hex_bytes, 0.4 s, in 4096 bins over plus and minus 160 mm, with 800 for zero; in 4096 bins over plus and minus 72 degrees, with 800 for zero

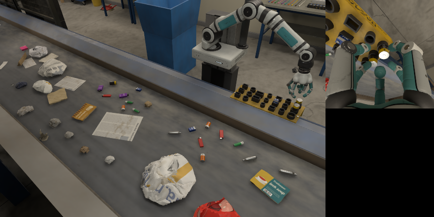R 746 956 1122, 2 98 -18, 62 -15 -77, 50, tips 0 -47 147, 44 -15 147, 18 24 147, 13 -17 93, -29 -10 147. Base. Camera 1189, -6 66 75, 100 8 0

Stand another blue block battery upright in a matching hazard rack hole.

3B654E81E86388F618AF9800800800800800800800800800800800800800800800800800800
